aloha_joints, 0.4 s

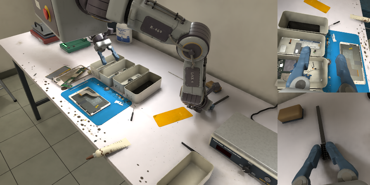R joints 68 46 26 76 -34 29 115, 417 -364 18, 76 2 -65, 2 -100 0, 10. L joints 44 55 76 134 13 24 38, 163 27 142, 5 -76 -64, -100 -6 0, 53. Torso joints 557. Base. Camera -246 -783 658, 45 64 -62, 82 -57 0
[0.766, 0.955, 1.332, 2.345, 0.221, 0.413, 0.659, 0.73, 1.186, 0.810, 0.455, 1.335, -0.599, 0.509, 2.013, 0.13, 0.557, 0.000, 0.000, 0.000]

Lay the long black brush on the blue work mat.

[0.766, 0.952, 1.332, 2.344, 0.220, 0.414, 0.659, 0.73, 1.337, 0.900, 0.413, 1.503, -0.570, 0.515, 1.939, 0.09, 0.557, 0.000, 0.000, 0.000]
